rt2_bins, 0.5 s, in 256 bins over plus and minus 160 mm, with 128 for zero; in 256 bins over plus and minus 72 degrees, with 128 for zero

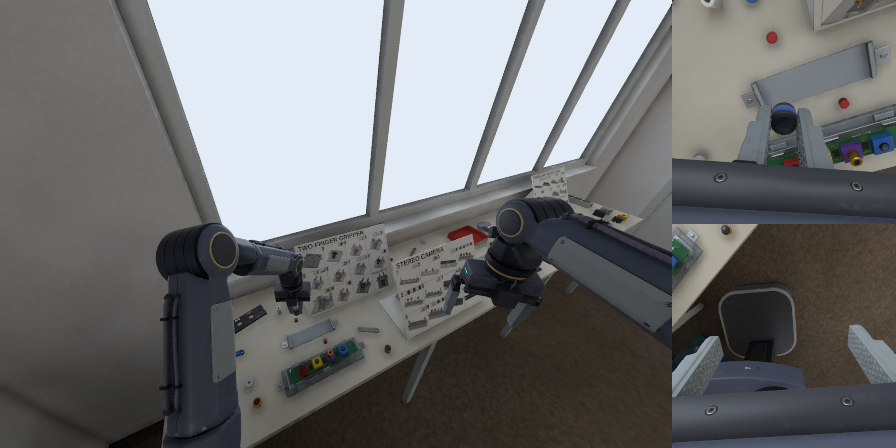R 400 -197 428, 0 0 -100, 0 -100 0, 110. L 503 273 146, 0 0 -100, 25 -97 0, 21. Base. Camera 59 21 831, 81 20 -55, 24 -97 0

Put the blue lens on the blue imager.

0 128 128 128 128 128 128 0 114 88 129 128 128 197 255 128 128 128
